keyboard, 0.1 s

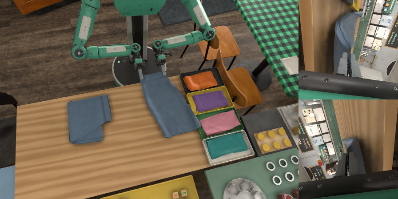R -13 1210 702, 22 28 -93, -7 96 28, 5. L 143 1213 738, 22 28 -93, 6 -96 -28, 5. Base. Camera 1293, 3 91 41, 100 -3 0

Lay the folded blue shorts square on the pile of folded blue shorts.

R> d1 r11 s6 i2 j1 x2 L> r11 s5 i2 j1 x3
